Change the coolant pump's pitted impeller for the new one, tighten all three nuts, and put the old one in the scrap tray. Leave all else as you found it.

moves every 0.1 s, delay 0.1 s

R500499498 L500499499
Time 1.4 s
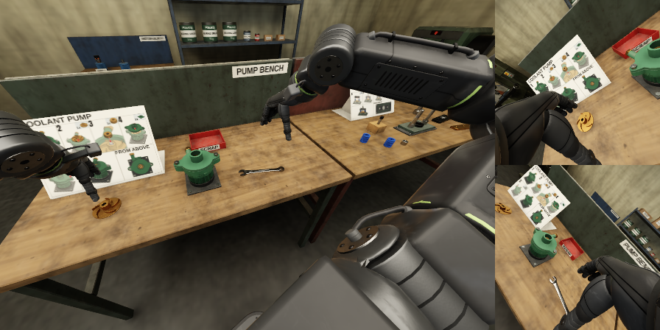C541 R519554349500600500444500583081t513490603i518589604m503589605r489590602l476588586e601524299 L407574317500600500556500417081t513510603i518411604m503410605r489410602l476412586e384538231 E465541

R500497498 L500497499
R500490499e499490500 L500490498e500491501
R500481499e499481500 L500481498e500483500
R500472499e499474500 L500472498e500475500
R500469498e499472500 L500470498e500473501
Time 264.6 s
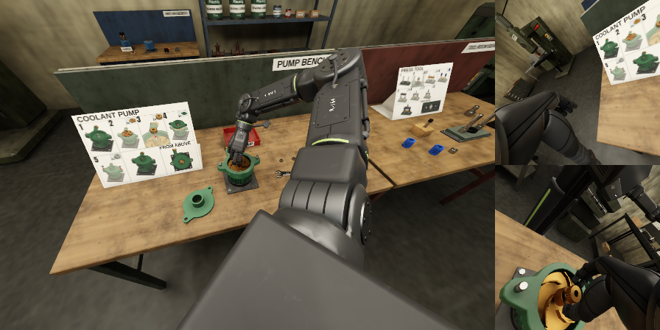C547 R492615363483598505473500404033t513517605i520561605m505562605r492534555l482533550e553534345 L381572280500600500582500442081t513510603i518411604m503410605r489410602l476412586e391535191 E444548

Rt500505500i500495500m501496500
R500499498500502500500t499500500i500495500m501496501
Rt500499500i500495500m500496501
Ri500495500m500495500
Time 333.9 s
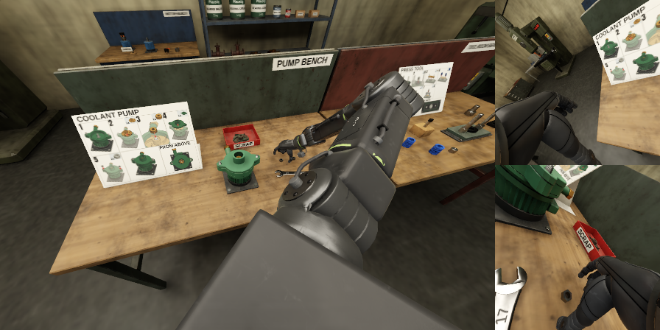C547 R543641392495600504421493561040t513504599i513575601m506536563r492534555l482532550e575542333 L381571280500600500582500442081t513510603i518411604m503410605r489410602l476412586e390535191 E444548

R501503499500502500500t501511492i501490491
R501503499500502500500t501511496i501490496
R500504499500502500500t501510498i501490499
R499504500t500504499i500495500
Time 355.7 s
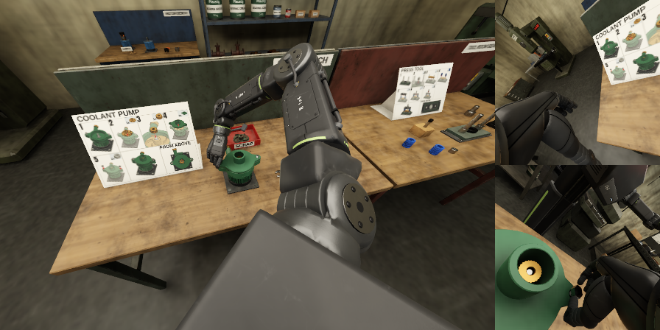C547 R473617358482598496486493401012t514522591i514556592m505536562r492534555l482533550e531533349 L381571280500600500582500442081t513510603i518411604m503410605r489410602l476412586e391535191 E444548

R500499499500502500500t500498500i501495500
Ri501495500
Ri500495500
Rt500502499i500499499
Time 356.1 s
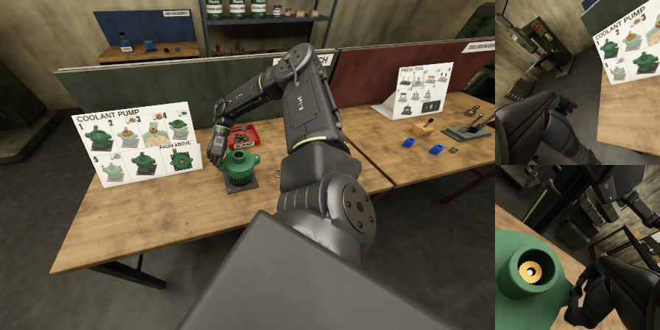C547 R473617359481598496484493402009t514522591i515551592m506536562r492534555l482533550e531533349 L381571280500600500582500442081t513510603i518411604m503410605r489410602l476412586e391535191 E444548

Rt501506498i501496497m500500498r500500499l500500499
Rt501509497i501494495m500500497r500500497l501500498
Ri501492496
R500499499500512499500t500502499i500496498m500500497l501500498
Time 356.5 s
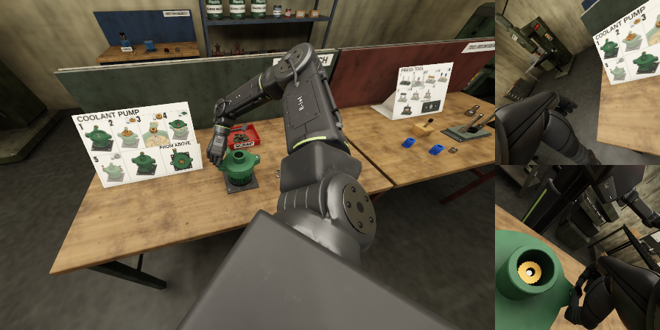C547 R473617359481598496484493402007t514524590i515550591m506537561r492534554l482533549e531533349 L381571280500600500582500442081t513510603i518411604m503410605r489410602l476412586e391535191 E444548

R500499499499532496500t500501500m500500497r500500498l500500498
R500499500498551495500r500500498l500500498
R501499500496561494500i501496498m500500497r500500498l500500498
R501500500495565495500t499502499i501495498r500501498l500501498
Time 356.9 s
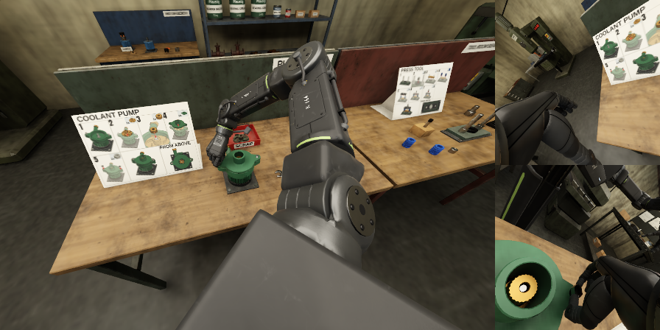C547 R473617359485599500456493411006t515525590i515551592m506537557r492533551l482533546e538532348 L381571280500600500582500442081t513510603i518411604m503410605r489410602l476412586e391535191 E444548

R501500500494566496500t499503498i501494497m500500497r500501498
R501500500493567498500t500504498i501493497
R502499499493566499500i501493496m500501498r500501498l500501499
R503499499493566500500t501505497i502492496
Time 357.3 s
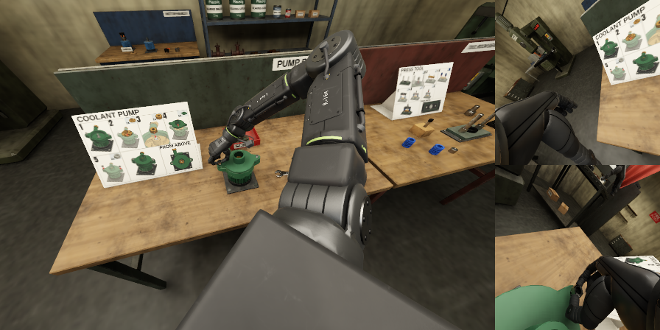C547 R473617360492600503406493467006t514525590i515550591m506537554r492534549l482534544e547527344 L381571280500600500582500442081t513510603i518411604m503410605r489410602l476412586e390535191 E444548

R503499499493566501500l500501499
R503499499493566502500r500501499l500501499e491488498
R503499498494566503500
R503499498495566504500e485506507
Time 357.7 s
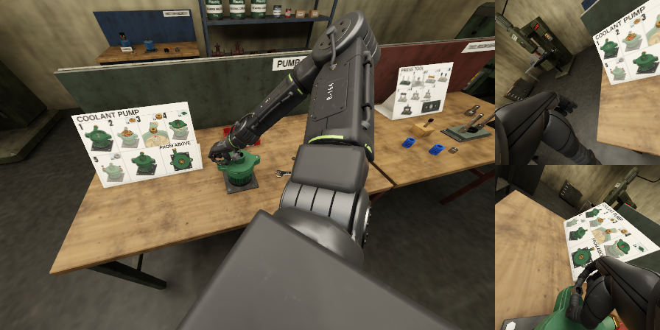C547 R473617360491600500415493552006t514525590i516550591m506538553r492535547l482535543e547520342 L381571280500600500582500442081t513510603i518411604m503410605r489410602l476412586e390535191 E444548

R503499497496566505500e481515511
R503499497497565506500e472517513
R503500496498565507500e460515513
R502500496500554506500
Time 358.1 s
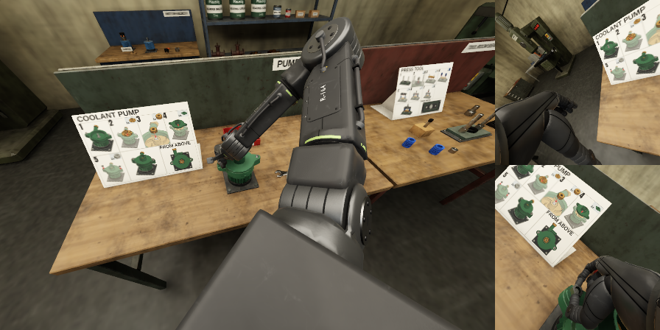C547 R474617360486599503476493597006t515526590i516550592m506538553r492536547l482535543e539525346 L381571280500600500582500442081t513510603i518411604m503410605r489410602l476412586e391535191 E444548

R502500496501535503500
Rt500502499i500496498
R502499497500504501500t500499500i500499500
Ri500501500
